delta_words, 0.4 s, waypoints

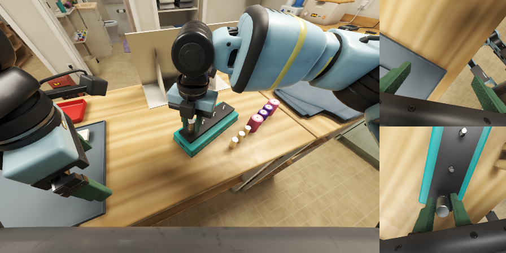R 6 294 243, -1 100 0, 94 0 -34, 29. L -185 234 91, 0 100 0, 66 0 -75, 110. Base. Head 0 51. Camera 381, 0 77 63, 100 0 0

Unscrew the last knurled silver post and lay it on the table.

R right 0 cw 52 L near 1 B500500500 E500500
